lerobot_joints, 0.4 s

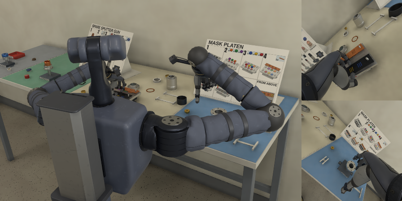R joints 86 53 -51 128 74 -108 65, 449 -204 196, 0 0 -100, 100 0 0, 70, tips 15 -12 123, 15 103 124, 6 44 75, -9 41 66, -21 39 61. L joints 64 55 -54 99 61 -73 28, 608 288 44, 0 0 -100, -99 17 0, 16, tips 16 -25 107, 17 -67 108, 6 -46 63, -10 -43 56, -22 -42 51. Torso joints 555. Base. Camera -704 -544 785, 80 40 -45, 42 -91 -5
{"right_j1.pos": 86.2, "right_j2.pos": 52.9, "right_j3.pos": -51.0, "right_j4.pos": 128.1, "right_j5.pos": 73.8, "right_j6.pos": -107.5, "right_j7.pos": 64.6, "right_grip.pos": 73, "right_thumb_x.pos": 15.1, "right_thumb_y.pos": -11.7, "right_thumb_z.pos": 123.2, "right_index_x.pos": 15.0, "right_index_y.pos": 103.4, "right_index_z.pos": 124.2, "right_middle_x.pos": 6.1, "right_middle_y.pos": 43.5, "right_middle_z.pos": 74.6, "right_ring_x.pos": -9.5, "right_ring_y.pos": 40.6, "right_ring_z.pos": 66.3, "right_little_x.pos": -20.9, "right_little_y.pos": 39.0, "right_little_z.pos": 60.9, "left_j1.pos": 64.5, "left_j2.pos": 55.2, "left_j3.pos": -54.3, "left_j4.pos": 98.7, "left_j5.pos": 60.6, "left_j6.pos": -72.7, "left_j7.pos": 27.6, "left_grip.pos": 17, "left_thumb_x.pos": 16.2, "left_thumb_y.pos": -25.1, "left_thumb_z.pos": 106.7, "left_index_x.pos": 17.1, "left_index_y.pos": -67.4, "left_index_z.pos": 108.1, "left_middle_x.pos": 6.5, "left_middle_y.pos": -45.6, "left_middle_z.pos": 62.5, "left_ring_x.pos": -10.2, "left_ring_y.pos": -42.6, "left_ring_z.pos": 56.1, "left_little_x.pos": -22.0, "left_little_y.pos": -41.9, "left_little_z.pos": 50.5, "t1.pos": 554.6, "forward.pos": 0.0, "left.pos": 0.0, "turn_left.pos": 0.0}

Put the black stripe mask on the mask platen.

{"right_j1.pos": 86.8, "right_j2.pos": 50.2, "right_j3.pos": -59.1, "right_j4.pos": 124.9, "right_j5.pos": 68.6, "right_j6.pos": -102.2, "right_j7.pos": 65.6, "right_grip.pos": 43, "right_thumb_x.pos": 15.3, "right_thumb_y.pos": 5.1, "right_thumb_z.pos": 121.9, "right_index_x.pos": 16.1, "right_index_y.pos": 76.9, "right_index_z.pos": 107.9, "right_middle_x.pos": 6.3, "right_middle_y.pos": 43.1, "right_middle_z.pos": 75.0, "right_ring_x.pos": -9.5, "right_ring_y.pos": 40.6, "right_ring_z.pos": 66.2, "right_little_x.pos": -20.9, "right_little_y.pos": 39.5, "right_little_z.pos": 59.9, "left_j1.pos": 65.8, "left_j2.pos": 55.0, "left_j3.pos": -54.1, "left_j4.pos": 98.6, "left_j5.pos": 61.5, "left_j6.pos": -74.2, "left_j7.pos": 27.3, "left_grip.pos": 22, "left_thumb_x.pos": 15.3, "left_thumb_y.pos": -21.0, "left_thumb_z.pos": 106.7, "left_index_x.pos": 16.1, "left_index_y.pos": -71.6, "left_index_z.pos": 107.8, "left_middle_x.pos": 6.5, "left_middle_y.pos": -45.6, "left_middle_z.pos": 62.4, "left_ring_x.pos": -10.5, "left_ring_y.pos": -42.0, "left_ring_z.pos": 55.7, "left_little_x.pos": -21.6, "left_little_y.pos": -41.9, "left_little_z.pos": 50.4, "t1.pos": 554.3, "forward.pos": 0.0, "left.pos": 0.0, "turn_left.pos": 0.0}
